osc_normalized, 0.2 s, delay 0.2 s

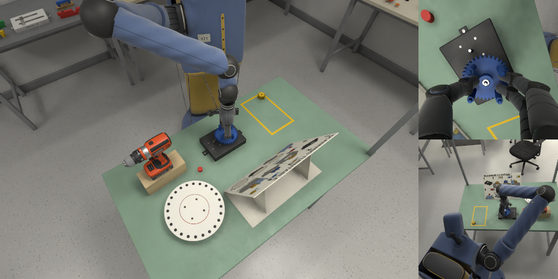R 647 -70 931, 0 -1 -100, -98 18 0, 36, tips 0 -29 176, 15 30 177, -15 27 177. Base. Camera 1276 -276 1853, -54 11 -83, 24 97 -3

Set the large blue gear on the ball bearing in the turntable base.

[0.000, 0.000, 0.000, 0.000, 0.000, 0.000, 0.38, 0.000, -0.033, 0.000, 0.000, 0.035, 0.001, 0.000, 0.035, 0.000, 0.000, 0.000, 0.000]
